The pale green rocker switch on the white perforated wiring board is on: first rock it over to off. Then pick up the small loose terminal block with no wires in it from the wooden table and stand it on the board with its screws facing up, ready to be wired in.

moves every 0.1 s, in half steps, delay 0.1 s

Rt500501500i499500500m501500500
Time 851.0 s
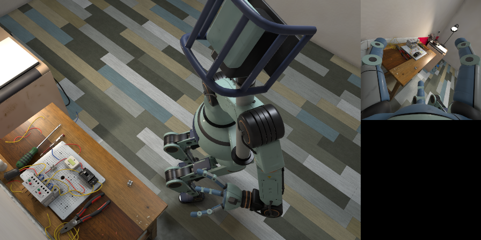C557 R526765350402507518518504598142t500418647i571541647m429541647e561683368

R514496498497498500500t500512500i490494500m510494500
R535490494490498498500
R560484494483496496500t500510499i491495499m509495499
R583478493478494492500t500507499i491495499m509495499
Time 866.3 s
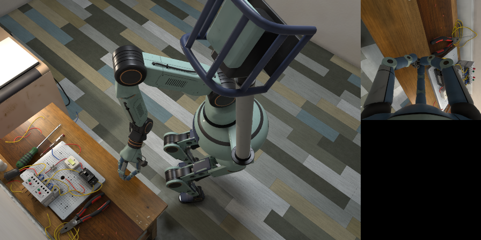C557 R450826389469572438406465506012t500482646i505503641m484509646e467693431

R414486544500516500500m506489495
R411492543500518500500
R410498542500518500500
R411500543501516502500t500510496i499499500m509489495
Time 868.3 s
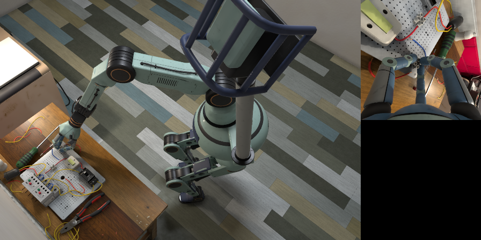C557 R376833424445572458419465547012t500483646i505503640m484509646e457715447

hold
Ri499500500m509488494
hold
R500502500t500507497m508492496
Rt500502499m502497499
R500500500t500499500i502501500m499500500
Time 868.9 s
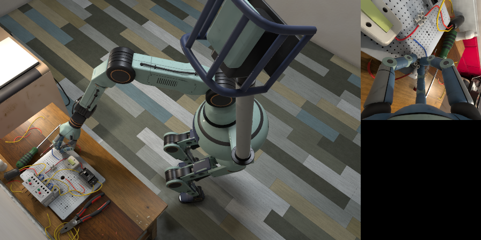C557 R376834424445572458419465547011t500483646i505503640m485510646e457716447

Rt500497500i504502500m497501500
R500498500t500495500i506503501m495502500
Rt500482500i519511504m484508500
R500496500t500475500i528516505m478512500
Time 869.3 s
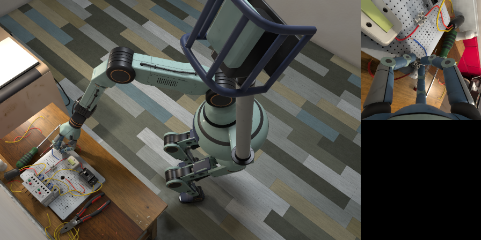C557 R376834424445572458419465547018t500479646i508504641m482511646e457716447

R503486503t500481500i525515504m483510500
R508474506t500488501i517510503m490505500
R515456511i508505501
R525440518t500499500
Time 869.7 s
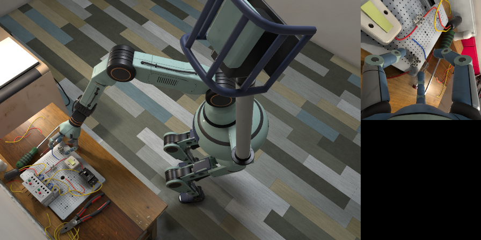C557 R377831425445572458419465547069t500456646i535520646m462522647e458712447

R539432527
R551432536499500498500
R552436537
R545444532i501500500
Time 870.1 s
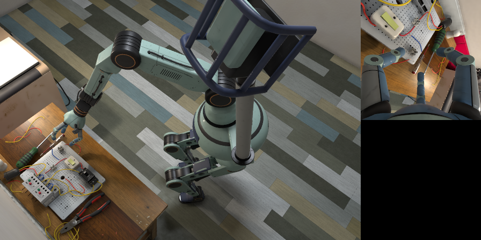C557 R385817431444572458419465547073t500455646i538522647m461522647e464697451

R533460524
R521474516
R509488508
R504498502
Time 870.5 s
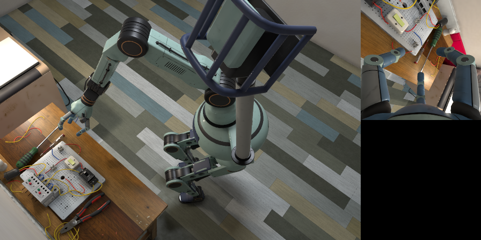C557 R392807437444572458419465547074t500455646i539522646m461522647e470687453

hold
hold
hold
hold
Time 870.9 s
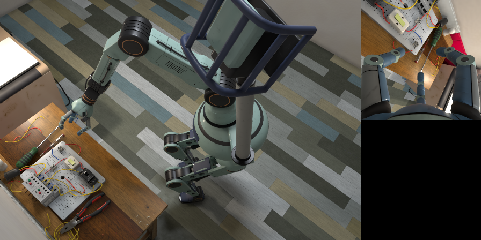C557 R393807437445572458419465547074t500455646i539522646m461522647e470687454

hold
hold
hold
hold
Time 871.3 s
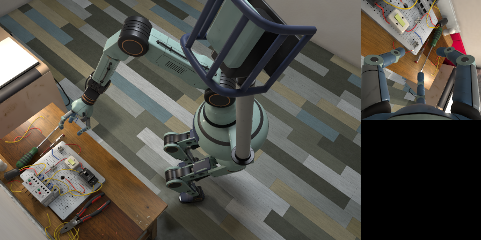C557 R393807437445572458419465547074t500455646i539522646m461522647e470687454

done
